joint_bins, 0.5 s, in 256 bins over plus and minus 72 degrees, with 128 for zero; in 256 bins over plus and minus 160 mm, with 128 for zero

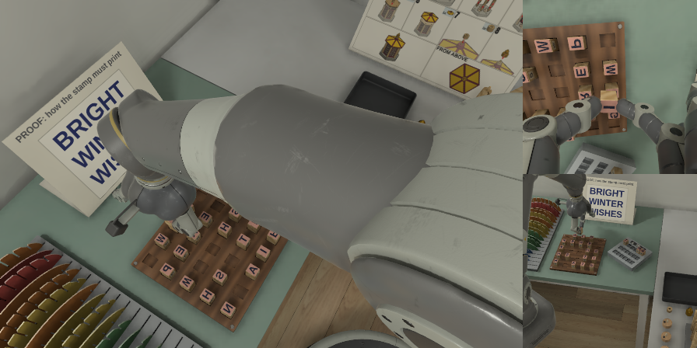R joints -33 40 -13 93 -1 51 -21, 622 242 90, 6 3 -100, 93 37 7, 17, tips 0 -22 175, 30 103 173, 0 18 177, -30 102 174. Torso joints 756. Camera 310 263 749, 40 -28 -87, -51 -86 5

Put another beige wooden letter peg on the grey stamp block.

145 131 124 124 131 131 124 3 128 126 128 128 128 128 128 131 129 128 128 128 128
